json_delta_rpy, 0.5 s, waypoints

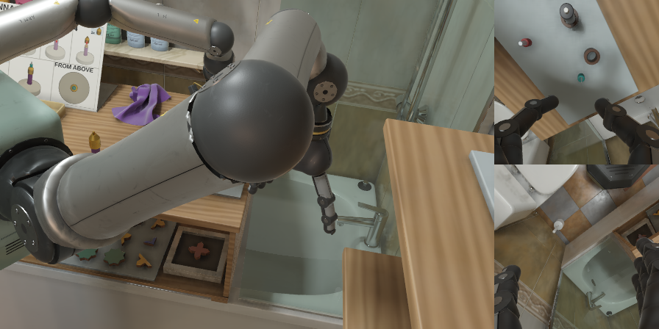R 408 -379 326, 0 0 -100, 0 100 0, 126, tips 0 -75 145, 23 74 147, 0 74 147, -23 74 147. L 647 44 123, -1 0 -100, 100 -6 -1, 41, tips 0 30 145, 23 -102 129, 0 -28 146, -23 -101 131. Base. Camera -133 -687 863, 63 49 -61, 67 -74 10

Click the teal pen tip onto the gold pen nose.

{"right": {"position": {"x": -0.7, "y": 0.7, "z": 0.5}, "rotation": {"roll": 0.0, "pitch": -0.1, "yaw": 0.0}}, "left": {"position": {"x": 6.4, "y": -5.1, "z": -5.0}, "rotation": {"roll": 0.3, "pitch": -0.5, "yaw": 0.5}, "thumb": {"thumb_x": 0.0, "thumb_y": 0.1, "thumb_z": -0.1}, "index": {"index_x": 0.0, "index_y": -0.3, "index_z": -0.3}, "middle": {"middle_x": 0.0, "middle_y": -0.1, "middle_z": -0.2}, "ring": {"ring_x": 0.0, "ring_y": -2.2, "ring_z": -2.1}}}
